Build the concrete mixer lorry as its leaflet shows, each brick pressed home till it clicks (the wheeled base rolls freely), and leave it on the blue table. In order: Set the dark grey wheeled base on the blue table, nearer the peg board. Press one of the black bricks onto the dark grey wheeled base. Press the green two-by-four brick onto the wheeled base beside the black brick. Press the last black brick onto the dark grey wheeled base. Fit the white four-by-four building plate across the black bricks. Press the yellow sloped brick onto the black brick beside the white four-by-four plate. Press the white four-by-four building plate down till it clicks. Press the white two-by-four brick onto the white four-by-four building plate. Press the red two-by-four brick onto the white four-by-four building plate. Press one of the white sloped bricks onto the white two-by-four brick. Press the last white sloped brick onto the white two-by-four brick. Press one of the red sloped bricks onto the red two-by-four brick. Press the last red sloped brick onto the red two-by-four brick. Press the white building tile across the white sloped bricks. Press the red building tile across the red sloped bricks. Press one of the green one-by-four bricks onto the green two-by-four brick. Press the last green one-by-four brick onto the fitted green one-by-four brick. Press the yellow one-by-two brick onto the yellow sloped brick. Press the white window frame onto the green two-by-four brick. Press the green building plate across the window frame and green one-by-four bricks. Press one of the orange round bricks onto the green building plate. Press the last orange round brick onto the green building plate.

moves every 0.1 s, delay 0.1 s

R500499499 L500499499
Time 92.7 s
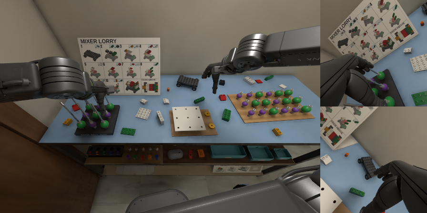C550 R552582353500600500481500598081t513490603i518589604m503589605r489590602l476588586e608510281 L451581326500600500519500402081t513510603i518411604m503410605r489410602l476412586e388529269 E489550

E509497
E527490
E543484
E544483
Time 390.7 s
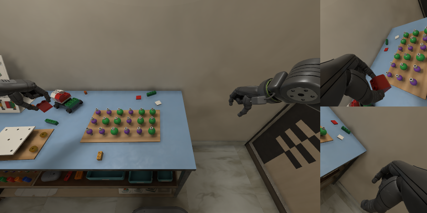C546 R569578327501600500483500598026t513513605i513566605m505537562r492533556l482533550e629550255 L400573326507599510446512417016t513480604i512441605m505463553r492466548l482466544e372552234 E500546

L482492536504474499500
L482495537504475500500
L482498537504475500500
L481499537504474500500e502493524
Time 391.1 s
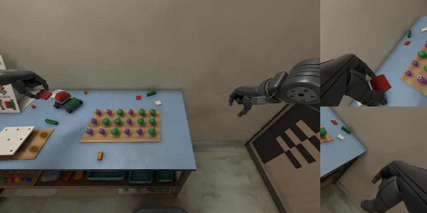C546 R569578327501600500483500598026t513513605i513566605m505537562r492533556l482533550e629550255 L393569339505599515474515405016t513480604i512441605m505463553r492466548l482466544e372551240 E500546

L481500537504474500500e504492525
L482500538504474501500e505491527
L482500538504474501500e506491529
L482500538504474502500
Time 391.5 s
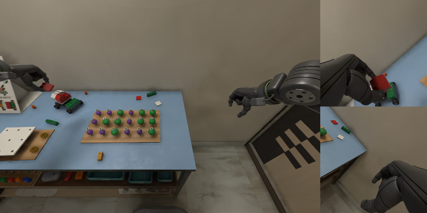C546 R569580327501600500483501598026t513513605i513566605m505537562r492533556l482533550e629551255 L387570351501598519501519402016t513480604i512441605m505463553r492466548l482466544e373549247 E500546

L481500538504474502500
L482501537504474502500
L482502537504474502500
L482505537504474502500
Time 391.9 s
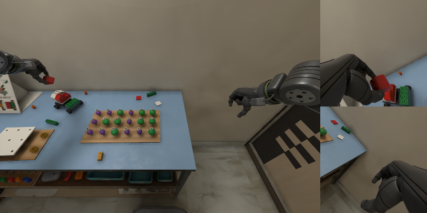C546 R569579327501600500483500598026t513513605i513566605m505537562r492533556l482533550e629551255 L382570361495598521524522405016t513480604i512441605m505463553r492466548l482466544e375547257 E500546

L483509537503474503500
L484515535503474503500
L485522532503474503500
L487527527503474503500
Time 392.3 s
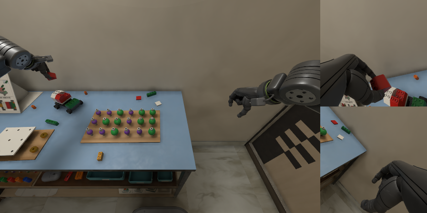C546 R569579327501600500483500598026t513513605i513566605m505537562r492533556l482533550e629551255 L375573374487597522552525418016t513480604i512441605m505463553r492466548l482466544e380545269 E500546

L490533522503474503500e523506536
L493537517502474504500e525508536
L495540512502474504500e525512533
L497541507502475504500e525515532
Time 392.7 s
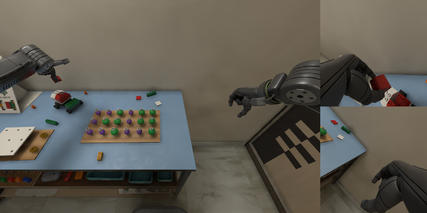C546 R569579327501600500483500598026t513513605i513566605m505537562r492533556l482533550e629551255 L372581381480596520569528434016t513480604i512441605m505463553r492466548l482466544e386547281 E500546

L499541503502476504500e525516530
L500539501501478504500
L501533500501481503500
L501524499500486502500t500487497m500499499r500499499l500499499
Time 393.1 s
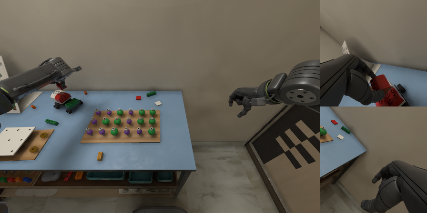C546 R569579326501600500483500598026t513513605i513566605m505537562r492533556l482533550e629551254 L371595383471595515584532457016t513480604i512441605m505463553r492466548l482466544e394551290 E500546

L501513499500491501500
L500506498
hold
hold
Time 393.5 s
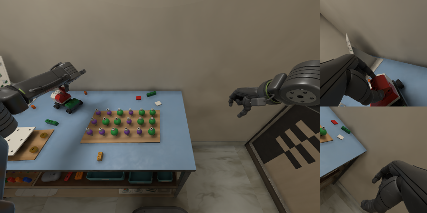C546 R569579326501600500483500598026t513513605i513566605m505537562r492533556l482533550e629551254 L371600383469594512588533466016t512480604i512441605m505462553r492465547l482465543e398554294 E500546

hold
L498504497502500501500
L497507496503500502500
L495510495
L494509496
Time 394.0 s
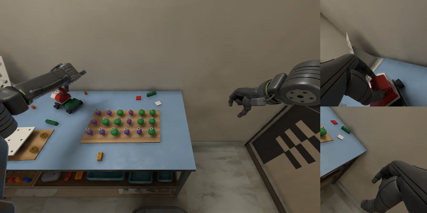C546 R569579326501600500483500598026t513513605i513566605m505537562r492533556l482533550e629551254 L371601383468594512588534466016t512480604i512441605m505462553r492465547l482465543e398555293 E500546

L495508497
L497506498
L499504498
L500503498
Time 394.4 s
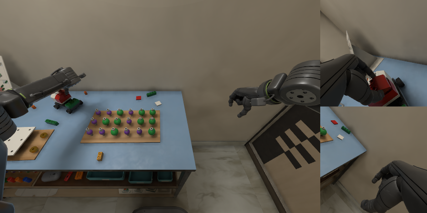C546 R569579326501600500483500598026t513513605i513566605m505537562r492533556l482533550e629551254 L369604382467593514587536467016t512480604i512441605m505462553r492465547l482465543e397556293 E500546

hold
hold
hold
hold
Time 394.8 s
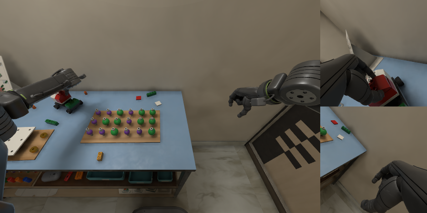C546 R569579326501600500483500598026t513513605i513566605m505537562r492533556l482533550e629551254 L369605382467593514587536467016t512480604i512441605m505462553r492465547l482465543e397557293 E500546

L500499499t500494499i501507499
L500498499t499500500i500501500
Lt500501500i500499500
Lt500502500i500498500
Lt500502500i500498500
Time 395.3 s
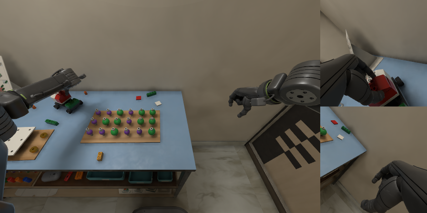C546 R569579326501600500483501598026t513513605i513566605m505537562r492533556l482533550e629551254 L369605382467593514587536467019t512482604i512440605m505462553r492465547l482465543e397557293 E500546

Lt500502500i500497500
Lt500503500
Lm500501504r500500503l501502502
Lt501502500m500502506r500501503l500502505
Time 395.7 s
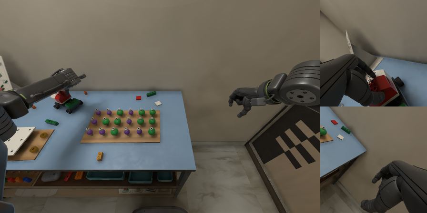C546 R569579326501600500483500598026t513513605i513566605m505537562r492533556l482533550e629551254 L369605382467593514587536467022t512484604i512437605m505462553r492465547l482465543e397557293 E500546

Li501499500m500500506r500501506l500501504
L500499499m500500505l500500502
L499499500m500500504l500500501
L497498500m500501503r500500502l500500501
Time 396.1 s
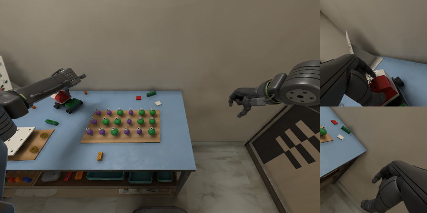C546 R569579326501600500483500598026t513513605i513566605m505537562r492533556l482533550e629551254 L369605382467593514587536467024t512486604i513436605m505463559r492466552l482467547e397557293 E500546

L496498501
L496498501m500500501r500500502l500500501
L496498500l501500502
L497498500
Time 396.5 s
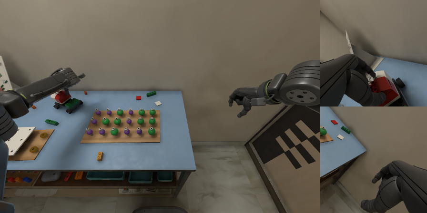C546 R569579326501600500483500598026t513513605i513566605m505537562r492533556l482533550e629551254 L368604382467593514587536467024t512486604i513435605m505464562r492466554l482467548e397557293 E500546

hold
L499498499l500500501
L500497499
L501493498
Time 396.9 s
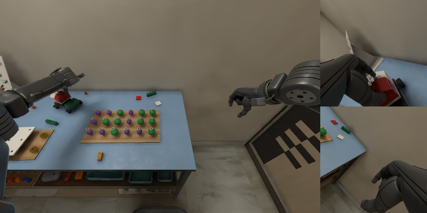C546 R569579326501600500483500598026t513513605i513566605m505537562r492533556l482533550e629551254 L367604383467593514587536467024t512486604i513435605m505463562r492466555l482467550e398557293 E500546

L502489498
L502488498
hold
hold
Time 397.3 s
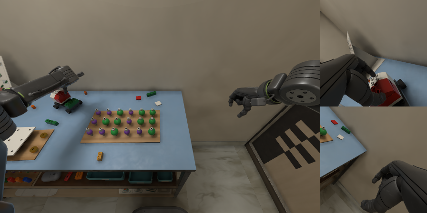C546 R569579326501600500483500598026t513513605i513566605m505537562r492533556l482533550e629551254 L368602382467593514587536467024t512486604i513435605m505463562r492466555l482467550e397556293 E500546

L500497499
hold
hold
hold
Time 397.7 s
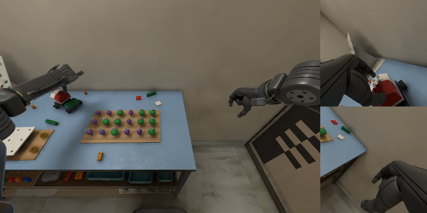C546 R569579326501600500483501598026t513513605i513566605m505537562r492533556l482533550e629551254 L368601382467593514587536467024t512486604i513435605m505463562r492466555l482467550e397555293 E500546

hold
L500497499t500503500i500497500
L500496499500500499500t500509500i500492500
L497496500498500495500t500514500i500486500
L494498500497500490500t500517500i500484500
L492499501495501487500
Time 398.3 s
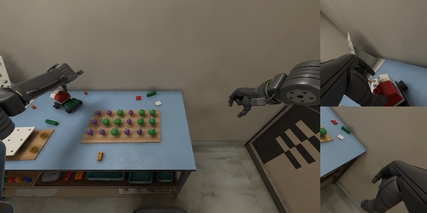C546 R569579326501600500483500598026t513513605i513566605m505537562r492533556l482533550e629551254 L367600382468594514588535466035t512493604i513428606m505463562r492466555l482467550e397555293 E500546

L491500501494501485500
L491500501494501485500
L490501501493500485500
L490501501494500485500
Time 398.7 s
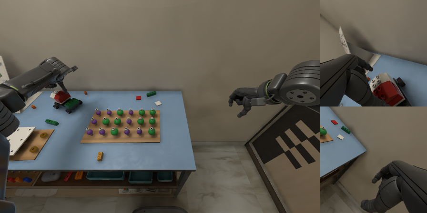C546 R569579326501600500483500598026t513513605i513566605m505537562r492533556l482533550e629551254 L365600383483598508591519464053t512505604i513417605m505463562r492466555l482467550e399554295 E500546

L491501502494500486500
L494507500496500489500e548503529
L498515498e531507518
L501519495e509510505
